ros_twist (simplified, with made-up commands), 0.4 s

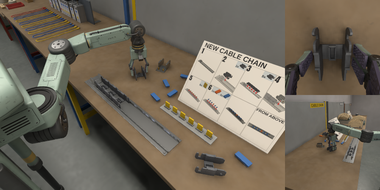R 772 177 35, 0 0 -100, -86 50 0, 72. Base. Camera 221 -504 643, 47 57 -67, 75 -66 -4

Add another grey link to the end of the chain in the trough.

twist: {linear: {x: 0.002, y: 0.001, z: 0.000}, angular: {x: 0.00, y: 0.00, z: 0.02}}
gripper: {position: 0.032}
cmd_vel: {linear: {x: 0.000, y: 0.000}, angular: {z: 0.000}}
